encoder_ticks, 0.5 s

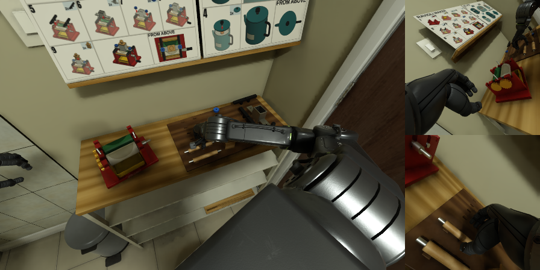R joints 10 61 -32 122 21 -69 63, 459 -306 56, 4 -1 -100, 97 -24 5, 43, tips 13 11 105, 18 67 106, 4 66 106, -11 67 102, -23 68 93. L joints 75 62 -85 95 133 -30 -59, 568 183 199, 23 -39 -89, -45 77 -45, 20, tips 12 -23 104, 18 -56 105, 3 -55 105, -10 -56 102, -23 -58 92. Torso joints 741. Base. Head -38 50. Camera 114 -48 607, 51 -40 -76, -62 -79 0
2161,2748,1689,3436,2286,1263,2770,43,13,11,105,18,67,106,4,66,106,-11,67,102,-23,68,93,2900,2751,1077,3127,3562,1702,1377,20,12,-23,104,18,-56,105,3,-55,105,-10,-56,102,-23,-58,92,741,0,0,2048,1615,2614

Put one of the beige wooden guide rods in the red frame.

2143,2711,1668,3386,2237,1303,2771,29,13,24,103,18,59,105,4,62,105,-11,61,102,-23,62,92,2900,2751,1077,3127,3562,1702,1377,20,12,-23,104,18,-56,105,3,-55,105,-10,-57,102,-23,-59,92,741,0,0,2048,1617,2613
